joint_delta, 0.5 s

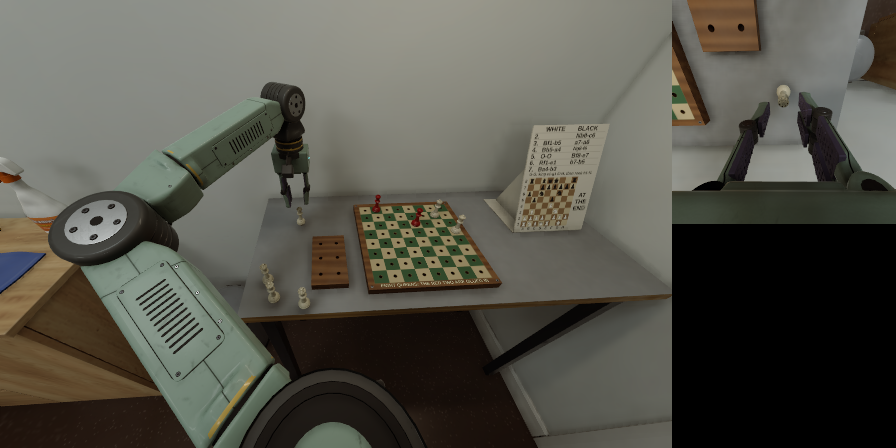R joints -56 106 79 88 75 101 145, 755 92 109, 0 0 -100, 0 100 0, 36. Torso joints 594. Base. Camera 239 -2 488, 73 -2 -68, -3 -100 0

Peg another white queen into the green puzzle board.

R499493522511504478497500
